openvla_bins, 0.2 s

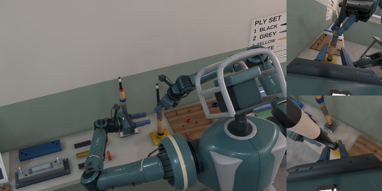R 70 52 1620, -47 47 75, 47 -58 66, 26. L 11 104 1629, 93 -17 33, 37 55 -75, 42. Base. Camera 1236, -8 -78 -62

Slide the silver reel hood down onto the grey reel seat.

128 128 128 128 128 128 48 128 128 128 128 128 128 97 128 128 128
